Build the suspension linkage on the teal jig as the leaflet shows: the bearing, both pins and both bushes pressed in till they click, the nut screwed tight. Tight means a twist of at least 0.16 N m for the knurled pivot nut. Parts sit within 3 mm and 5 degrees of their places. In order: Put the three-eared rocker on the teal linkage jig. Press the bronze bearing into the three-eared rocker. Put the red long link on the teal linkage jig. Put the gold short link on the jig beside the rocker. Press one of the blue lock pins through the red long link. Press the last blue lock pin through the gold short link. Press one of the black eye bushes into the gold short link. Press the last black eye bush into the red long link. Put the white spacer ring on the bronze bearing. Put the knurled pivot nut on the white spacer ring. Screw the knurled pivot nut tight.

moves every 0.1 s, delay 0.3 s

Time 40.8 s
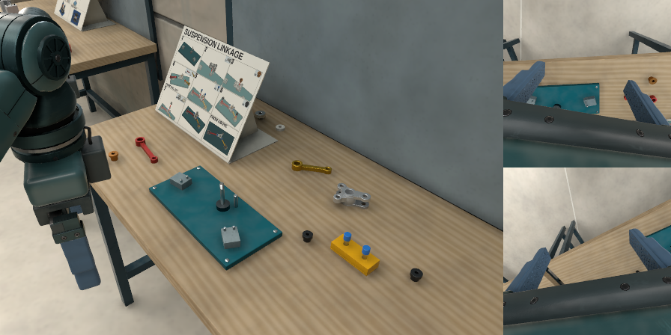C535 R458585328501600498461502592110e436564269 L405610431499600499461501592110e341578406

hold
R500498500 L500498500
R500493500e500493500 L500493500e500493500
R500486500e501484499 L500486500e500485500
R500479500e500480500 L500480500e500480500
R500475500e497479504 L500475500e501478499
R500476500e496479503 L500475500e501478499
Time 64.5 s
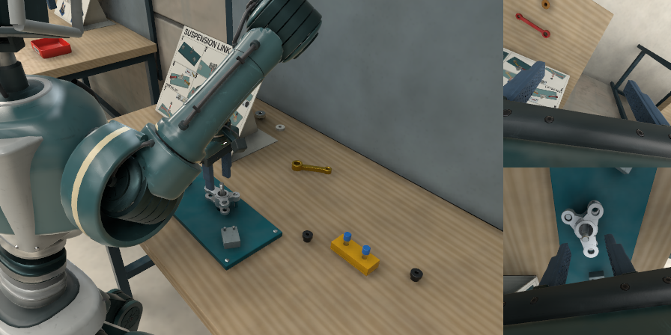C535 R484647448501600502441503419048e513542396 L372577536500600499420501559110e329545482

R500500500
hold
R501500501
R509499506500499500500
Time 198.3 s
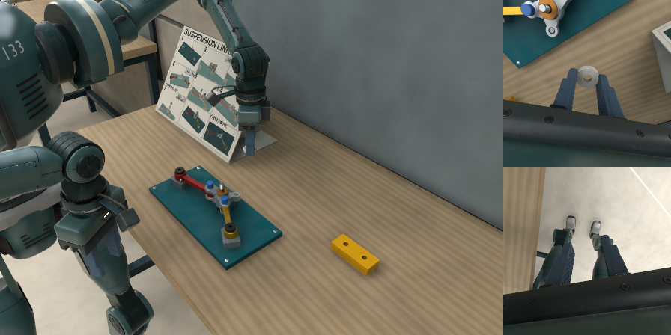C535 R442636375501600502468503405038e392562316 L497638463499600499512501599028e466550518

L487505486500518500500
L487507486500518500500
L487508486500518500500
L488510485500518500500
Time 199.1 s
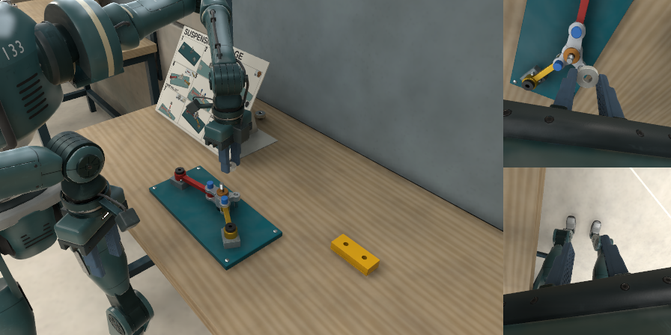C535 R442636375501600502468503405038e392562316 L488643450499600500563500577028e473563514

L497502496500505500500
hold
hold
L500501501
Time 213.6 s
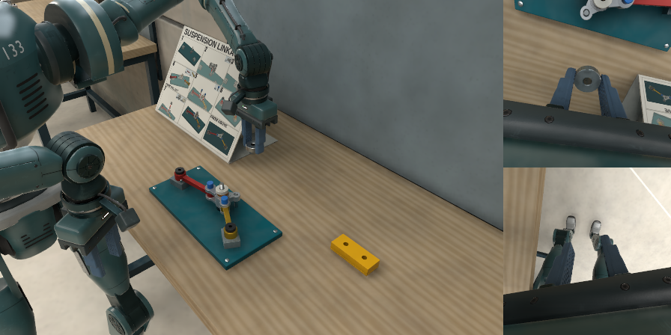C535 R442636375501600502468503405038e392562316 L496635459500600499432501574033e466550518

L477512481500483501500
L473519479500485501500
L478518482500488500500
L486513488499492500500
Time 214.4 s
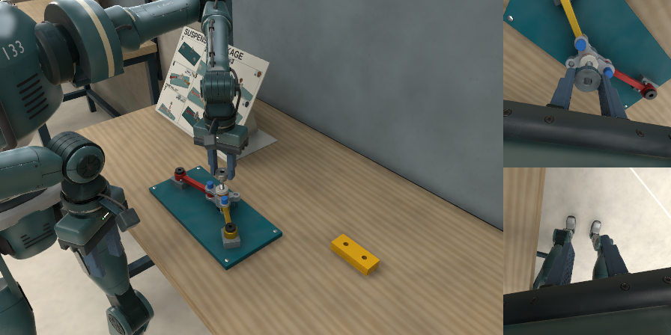C535 R442636375501600502468503405038e392562316 L479644442500600498407501537033e474565514

hold
L500500500
L500501500
L499503500
L499504500
L500504499
L500503499
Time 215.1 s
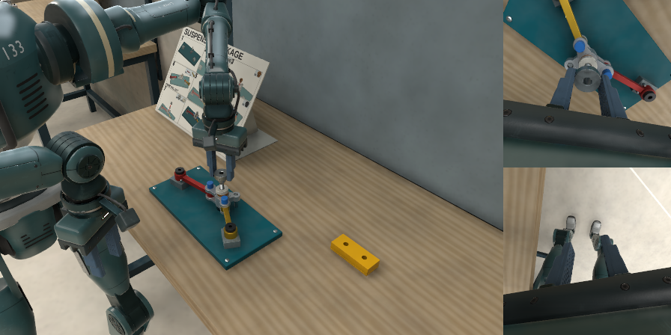C535 R442636375501600503468503405038e392562316 L479645442500600498407501537033e474566514

L500503500
L500503501
L500503500
L500502500
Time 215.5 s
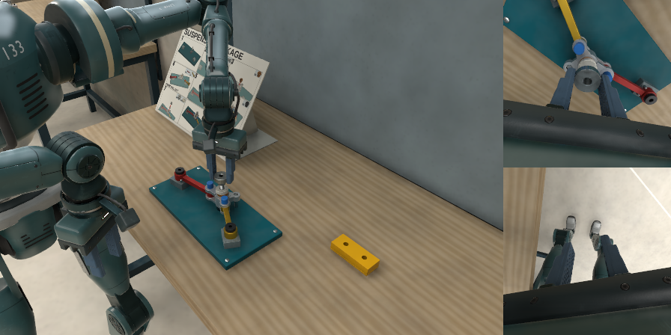C535 R442636375501600503468503405038e392562316 L479647442500600498407501537033e475567513

hold
hold
L500500500
L500501500
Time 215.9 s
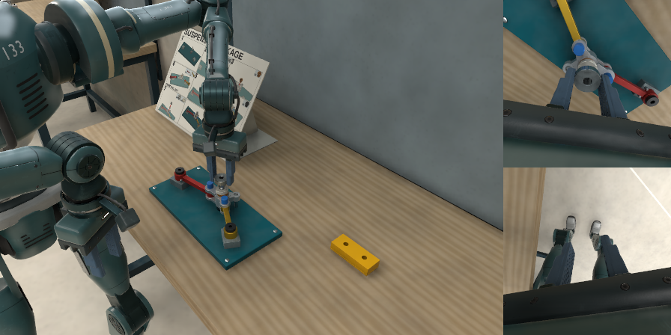C535 R442636375501600502468503405038e392562316 L479648442500600498407501537033e475567513

L500502500
L500503500
L500504500
L500505501
hold
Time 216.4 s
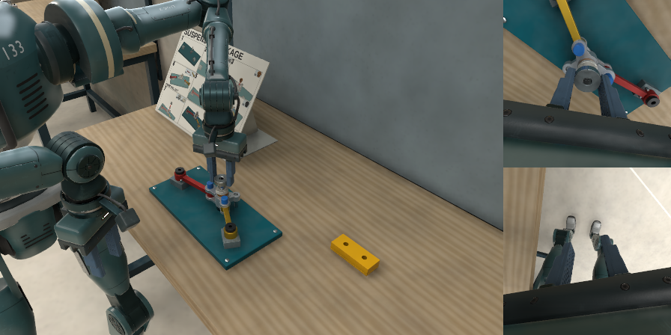C535 R442636375501600503468503405038e392562316 L479649442500600498407501537033e475568513

L500506501501500500500
hold
hold
L500506500500522500500
L500506500500544500500
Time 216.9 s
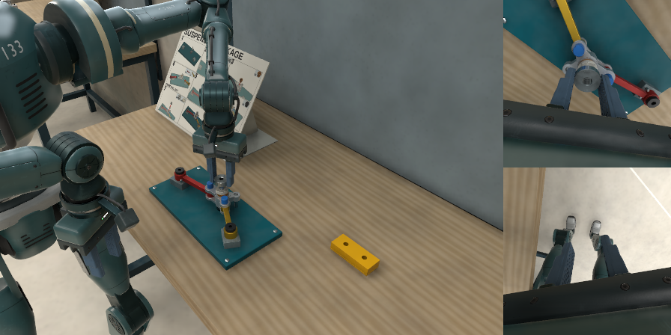C535 R442636375501600503468503405038e392562316 L479649442500600499407501537033e475568513

L500506500500551500500
L500506501500551500500
L500506501500551500500
L500506501501551501500
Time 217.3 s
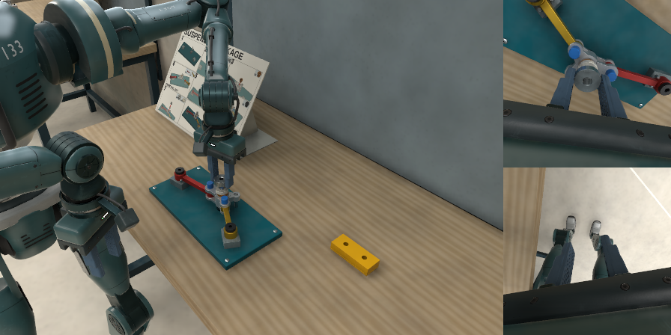C535 R442636375501600503468503405038e392562316 L479649444500600499431501572033e475568513

L500506501501552501500
L499506501500552500500
L499506501500552500500
L500506501501551501500
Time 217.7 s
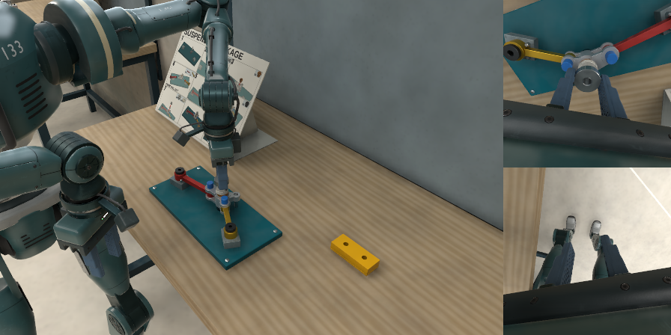C535 R442636375501600503468503405038e392562316 L482649447499600499502501600033e475568513

L499506501501551501500
L499506501501552500500
L499506501501552500500
L499505501500551500500
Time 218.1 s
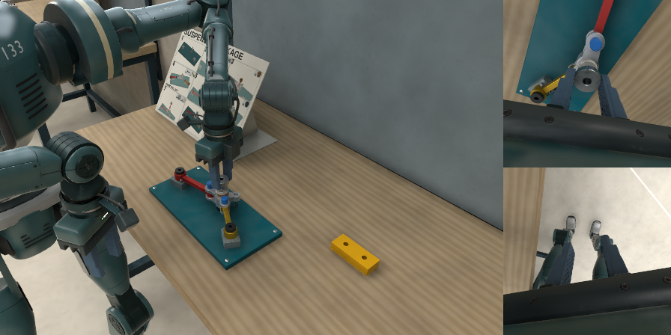C535 R442636375501600503468503405038e392562316 L485649447499600500572501570033e475568513

L499505501500552500500
L499505501501552500500
L499505501501552500500
L499505501500551500500
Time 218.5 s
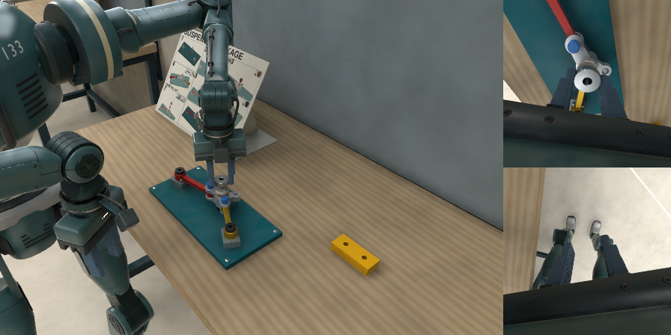C535 R442636375501600503468503405038e392562316 L488649444499600501600501498033e475568513

L500505501500551501500
L500505501501552501500
L500505501500552500500
L500504501500552500500
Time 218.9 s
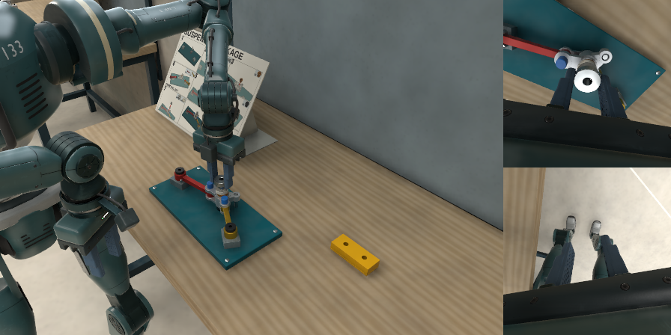C535 R442636375501600503468503405038e392562316 L488649441501600501570500428033e475569513

L500504501500552500500
L500504501500551500500
L500504501500551500500
L500504501500552500500
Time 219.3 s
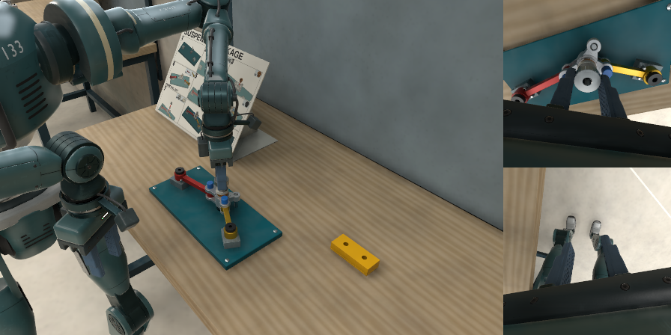C535 R442636375501600503468503405038e392562316 L485649438501600501498501400033e475568513

L500504501500552500500
L500504501501548500500
L500504501501530500500
L500504501500511500500
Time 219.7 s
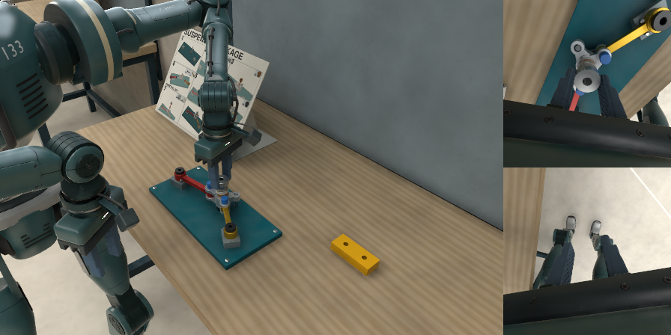C535 R442636375501600503468503405038e392562316 L482649438502600500428501431033e475567513

hold
hold
L500502501
L500501501500500501514
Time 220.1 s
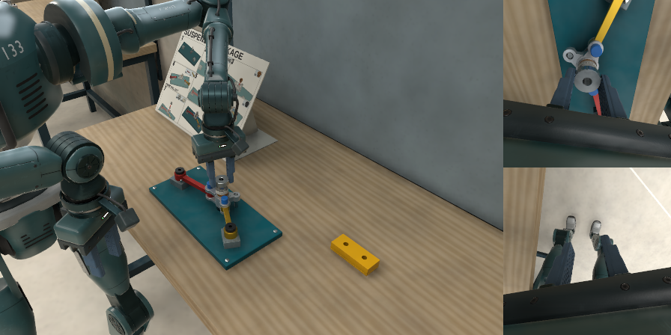C535 R442636375501600503468503405038e392562316 L480649439502600499408501461033e475567513

L500500501500500500512
L500500500500500500500
hold
hold
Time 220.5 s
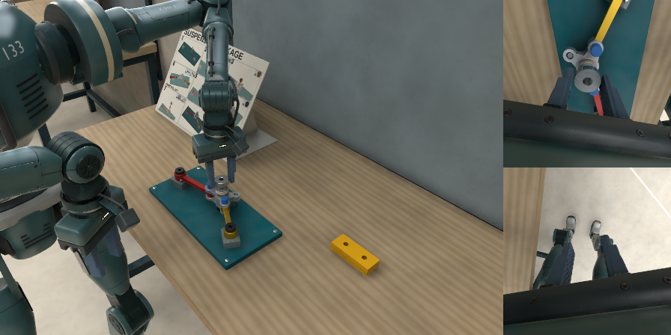C535 R442636375501600503468503405038e392562316 L480649439501600499408501461045e475567513

L500500500500498500500
L500500499500493500500
L500500499500475500500
L501500500500457500500
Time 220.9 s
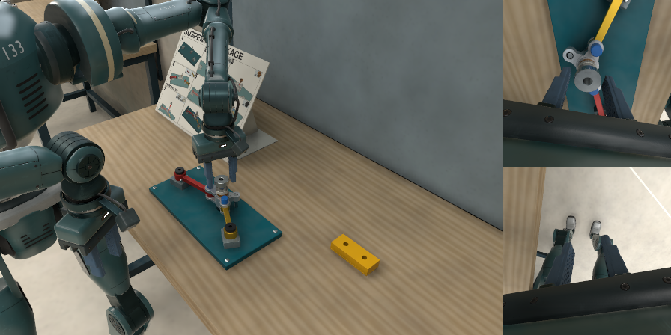C535 R442636375501600502468503405038e392562316 L480649439501600499408501460045e475567513

L500500500500450500500
L500500500500448500500
L500500500500448500500
L500500500500447500500
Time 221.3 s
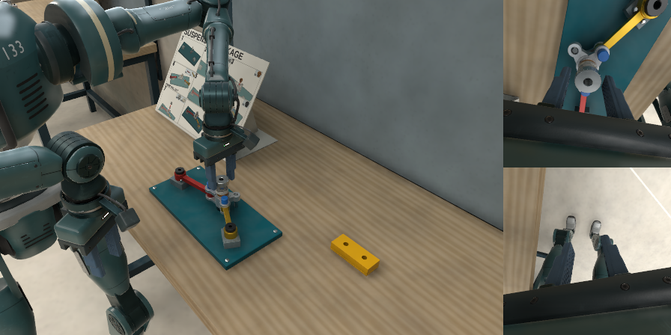C535 R442636375501600502468503405038e392562316 L483649438501600500436501423045e475567513

L500500500500448500500
L500500500501448500500
L500500500501448500500
L500501500500448500500
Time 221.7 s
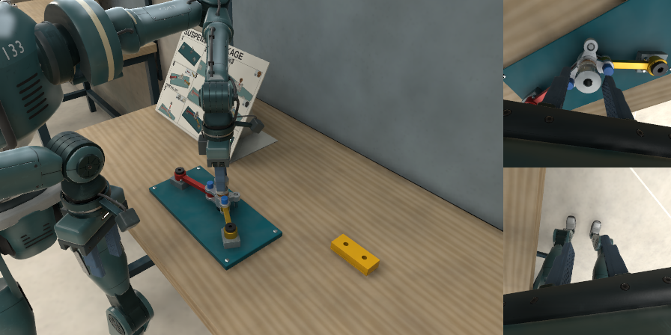C535 R442636375501600503468503405038e392562316 L486649439501600501520501402045e475567513

L500501500500448500500
L500500500500448500500
L500500500500447500500
L500500500500447500500
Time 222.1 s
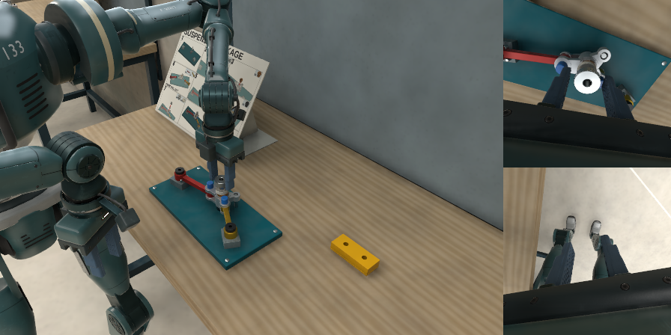C535 R442636375501600503468503405038e392562316 L488649442500600502584501446045e475568513

L500500500500448500500
L499500500500448500500
L499500500500448500500
L500500500500448500500
